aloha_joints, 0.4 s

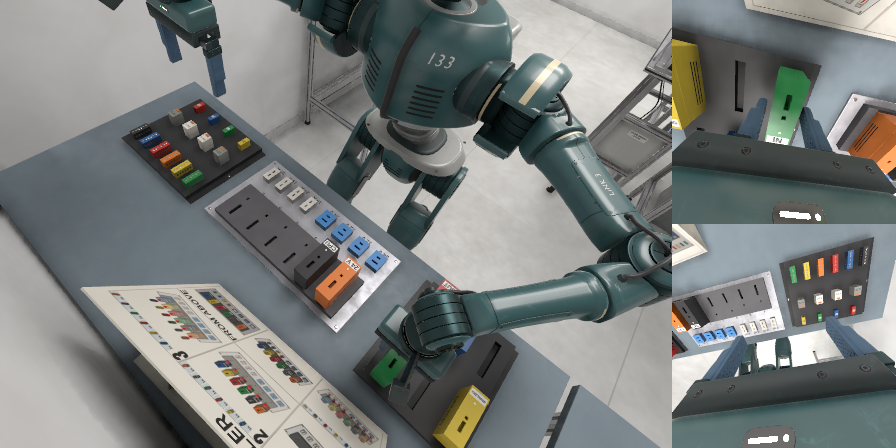R joints 108 48 -75 99 108 -115 57, 422 -230 291, 0 0 -100, 0 -100 0, 110. L joints 89 60 -95 98 -91 84 -142, 470 318 45, -1 0 -100, 0 -100 0, 47. Torso joints 379. Base. Camera 689 271 668, -46 -29 -84, -66 74 11
[1.554, 1.042, -1.664, 1.705, -1.591, 1.470, -2.477, 0.43, 1.892, 0.830, -1.313, 1.726, 1.889, -2.013, 0.997, 1.00, 0.379, 0.000, 0.000, 0.000]

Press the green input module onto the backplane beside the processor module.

[1.543, 1.038, -1.667, 1.702, -1.599, 1.457, -2.476, 0.43, 1.892, 0.830, -1.313, 1.726, 1.889, -2.013, 0.997, 1.00, 0.379, 0.000, 0.000, 0.000]
